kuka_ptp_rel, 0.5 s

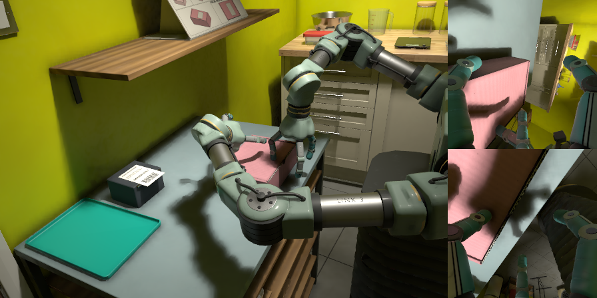R joints 116 12 -103 103 -99 93 57, 442 6 883, 7 0 -100, -100 -2 -7, 104, tips 0 -60 146, 52 30 147, -52 30 147. L joints 84 29 -73 76 -77 65 -32, 619 -3 920, 13 -85 -50, 57 -35 74, 133, tips 0 75 147, 64 -37 146, -65 -37 147. Torso joints 185. Base. Camera 159 848 1413, 46 -75 -48, -87 -48 -8

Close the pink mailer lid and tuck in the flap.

R: PTP_REL {A1 -0.36, A2 -0.02, A3 -0.15, A4 0.14, A5 -0.28, A6 -0.28, A7 0.29}
R: GRIP(104.3)
R: SET_thumb({thumb_x 0.0, thumb_y 0.5, thumb_z 0.9})
L: PTP_REL {A1 3.50, A2 2.11, A3 0.96, A4 0.27, A5 -0.51, A6 1.02, A7 0.57}
L: GRIP(104.8)
L: SET_thumb({thumb_x 0.0, thumb_y -12.6, thumb_z 0.1})
L: SET_index({index_x -13.8, index_y 8.3, index_z 0.2})
L: SET_middle({middle_x 13.3, middle_y 8.1, middle_z -0.4})
